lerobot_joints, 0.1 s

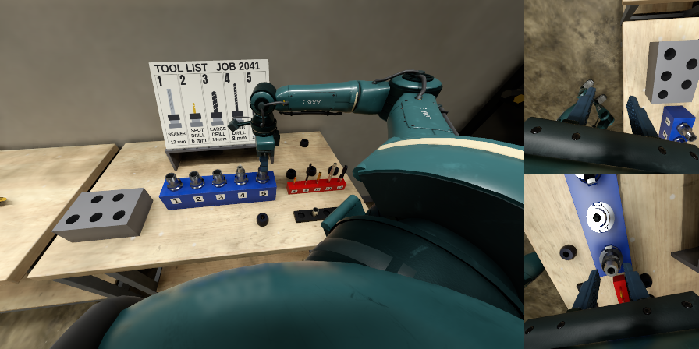R joints 93 70 -97 112 -91 85 -14, 412 -328 956, 0 0 -100, 83 -56 0, 38. L joints 95 50 -83 93 -87 101 -97, 493 266 1052, 0 0 -100, 64 -77 0, 50. Torso joints 409. Base. Head -40 46. Camera 91 -52 1338, 53 -45 -72, -64 -76 0
{"right_j1.pos": 92.7, "right_j2.pos": 69.7, "right_j3.pos": -97.0, "right_j4.pos": 111.6, "right_j5.pos": -90.8, "right_j6.pos": 85.5, "right_j7.pos": -14.0, "right_grip.pos": 35, "left_j1.pos": 94.5, "left_j2.pos": 49.8, "left_j3.pos": -82.7, "left_j4.pos": 92.5, "left_j5.pos": -86.7, "left_j6.pos": 100.6, "left_j7.pos": -96.8, "left_grip.pos": 45, "t1.pos": 409.0, "forward.pos": 0.0, "left.pos": 0.0, "turn_left.pos": 0.0, "pan.pos": -40.1, "tilt.pos": 45.7}

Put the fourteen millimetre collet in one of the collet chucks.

{"right_j1.pos": 94.4, "right_j2.pos": 71.3, "right_j3.pos": -95.5, "right_j4.pos": 113.9, "right_j5.pos": -89.3, "right_j6.pos": 88.1, "right_j7.pos": -13.3, "right_grip.pos": 35, "left_j1.pos": 94.5, "left_j2.pos": 49.9, "left_j3.pos": -82.7, "left_j4.pos": 92.6, "left_j5.pos": -86.6, "left_j6.pos": 100.6, "left_j7.pos": -96.8, "left_grip.pos": 45, "t1.pos": 409.0, "forward.pos": 0.0, "left.pos": 0.0, "turn_left.pos": 0.0, "pan.pos": -40.1, "tilt.pos": 45.7}
